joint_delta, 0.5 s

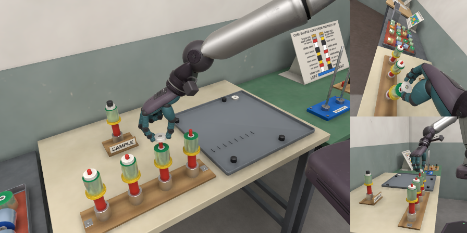R joints -60 28 6 89 18 29 -28, 264 548 211, -4 1 -100, 18 98 1, 28, tips 15 23 125, 24 65 126, 6 67 125, -10 42 58, -21 41 53. Torso joints 630. Base. Camera -308 597 628, 83 -14 -53, -21 -97 -7

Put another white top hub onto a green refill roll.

R511511512509510480486485t500507498i499496499m500498500r500500500l500500500
